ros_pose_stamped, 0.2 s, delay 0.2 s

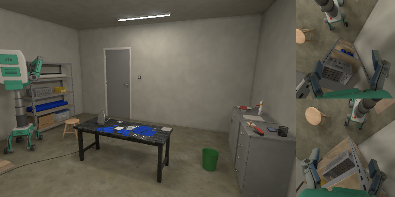R 365 -162 1312, 0 -1 -100, 0 100 -1, 116. L 379 143 1249, 0 -1 -100, 0 100 -1, 116. Base. Camera -3410 -1352 1512, 93 -30 -19, -30 -95 1
right_pose: {position: {x: 0.3649, y: -0.1617, z: 1.3124}, orientation: {x: 0.001, y: -1.000, z: 0.003, w: 0.001}}
right_gripper: {position: 0.1160}
left_pose: {position: {x: 0.3789, y: 0.1426, z: 1.2493}, orientation: {x: 0.000, y: -1.000, z: 0.003, w: 0.001}}
left_gripper: {position: 0.1160}
base: {forward: 0.0000, left: 0.0000, turn_left: 0.000}

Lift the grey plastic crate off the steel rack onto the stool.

right_pose: {position: {x: 0.3633, y: -0.1670, z: 1.3122}, orientation: {x: 0.001, y: -1.000, z: 0.000, w: 0.000}}
left_pose: {position: {x: 0.3772, y: 0.1375, z: 1.2501}, orientation: {x: 0.000, y: -1.000, z: 0.001, w: 0.001}}
base: {forward: -0.0081, left: -0.0751, turn_left: 0.114}
